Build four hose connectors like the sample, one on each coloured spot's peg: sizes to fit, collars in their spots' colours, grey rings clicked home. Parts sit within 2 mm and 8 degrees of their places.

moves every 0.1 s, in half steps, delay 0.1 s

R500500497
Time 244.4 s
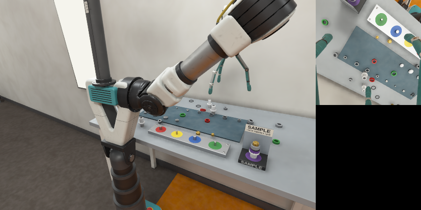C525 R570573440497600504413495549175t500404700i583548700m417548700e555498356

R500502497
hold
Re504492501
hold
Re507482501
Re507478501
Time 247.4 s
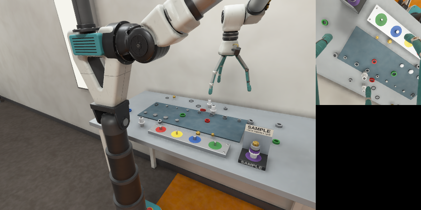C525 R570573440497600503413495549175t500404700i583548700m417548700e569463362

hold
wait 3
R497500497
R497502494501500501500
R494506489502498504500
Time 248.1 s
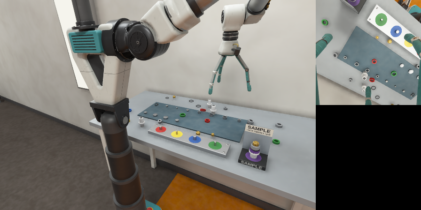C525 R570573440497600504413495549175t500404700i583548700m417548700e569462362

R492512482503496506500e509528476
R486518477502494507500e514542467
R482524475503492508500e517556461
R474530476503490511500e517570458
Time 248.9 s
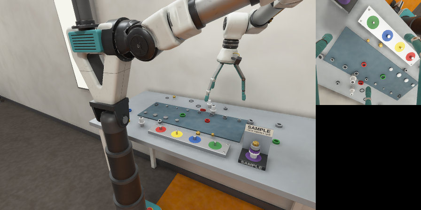C525 R562580434486599507410484540175t500404700i583548700m417548700e573478352

R423546510508464518500e529628495
R413544521509458517500e530632511
R406540531509452514500e534634531
R401536540509448511500e533632552
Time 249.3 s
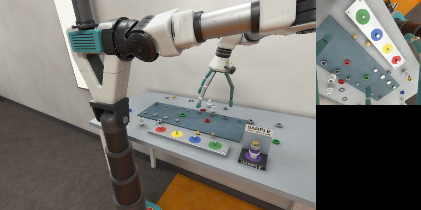C525 R550587436475596507406474520175t500404700i583548700m417548700e577497349

R399528545510442507500e534622572
R399522548510440504500e532608589
R402514548511436500500e530592604
R407508548513434495500e525576615
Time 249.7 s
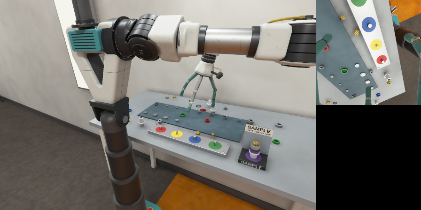C525 R535592443469595503406469488175t500404700i583548700m417548700e583517359

R416502545511434491500e522558624
R424496541509434487500e520540629
R435494538509438484500e514524630
R445492533509440481500e509510626
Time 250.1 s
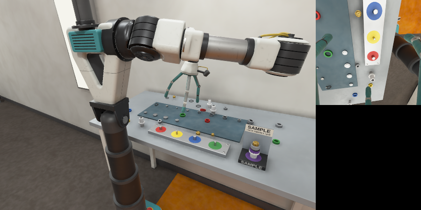C525 R524593450473596498415475453175t500404700i583548700m417548700e587528378

R454490529509446478500e503500617
R464490524508452480500e499492608
R473488521508458480500e497486595
R481490518506464481500e496482581
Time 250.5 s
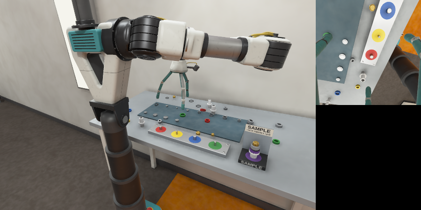C525 R519591456485599496431487429175t500404700i583548700m417548700e588529397

R486490512505470483500e496482567
R490494507504478487500e495484550
R494496503502484491500
R500498500501492496500
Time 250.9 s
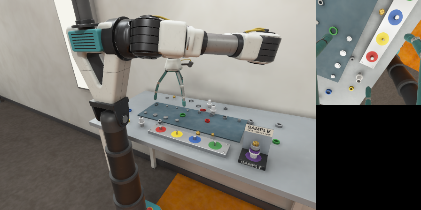C525 R518590459495600497442494419175t500404700i583548700m417548700e587526409

R501500499
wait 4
R501500496
R501500493
hold
hold
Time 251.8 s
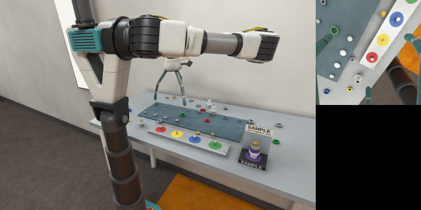C525 R518589459496600497444495417175t500404700i583548700m417548700e587525410

hold
hold
R492504500t500504500i496498500m504498500
R483508504t500510500i491495500m509495500
R466514510t500512500i490494500m510494500
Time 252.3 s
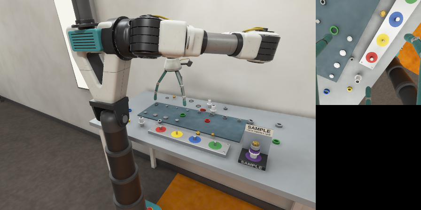C525 R518590459496600497444495417175t500405700i582547700m418547700e587525410

R451518515t500511500i491495500m509495500
R432524521t500511500i491495500m510495500
R416528526t500511500i491495500m509495500
R405534529t500511500i491495500m509494500
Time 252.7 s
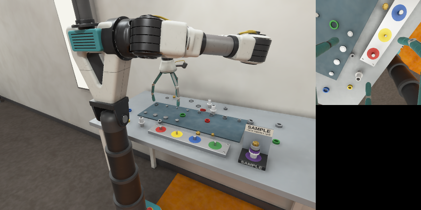C525 R511592462496600497444495417146t500421700i569540700m431540700e584529420

R395536531t500511500i490494500m509494500e435538627
R388538533t500511500i490494500m510494500e425538626
R387540534t500511500i490494500m510495500
R387540534t500511500i490494500m510495500
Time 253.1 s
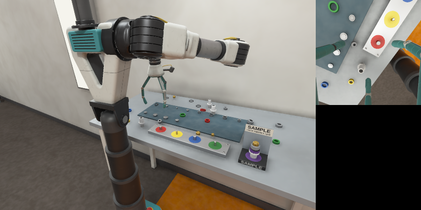C525 R495598467496600497444495417116t500436700i556532700m444532700e575535440

R390540534t500511500i490494500m510494500
R399542530t500511500i490494500m510494500
R412546525t500512500i490494500m510494500
R434552518t500512500i490494500m510494500
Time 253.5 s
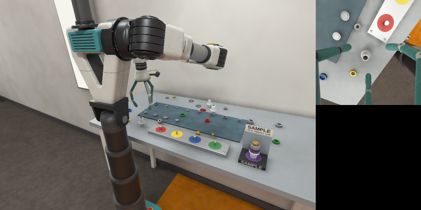C525 R477604474496600497444495417086t500451700i543525700m457525700e560542456

R457554512t500511500i489494500m511494500
R475546507t500505499i494497499m506496499
R486534501t500514497i482490496m518490496
Rt500502500i497499500m503499500
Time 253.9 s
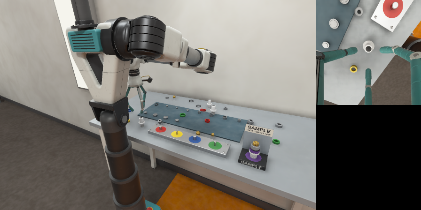C525 R468612476496600497444495417058t500465700i531518700m469518700e552547461

Rt500498501i502501501m498501501
hold
hold
hold
